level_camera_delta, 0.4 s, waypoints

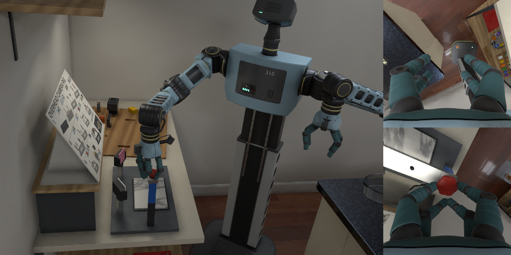R -83 723 1030, 0 100 0, 55 0 -84, 31, tips 19 -23 130, 19 24 130, -19 6 130, -19 -4 131. L 479 579 1045, 0 100 0, -89 0 46, 60, tips 19 38 131, 19 -38 131, -19 -37 131, -19 38 131. Base. Camera 978, 4 46 89, 100 -9 0

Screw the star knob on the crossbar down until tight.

R501499501500500500507t500495500i500505500m500505500r500495500 L500500500500500500501t500501500i500501500m500500500r500500500 B500500500
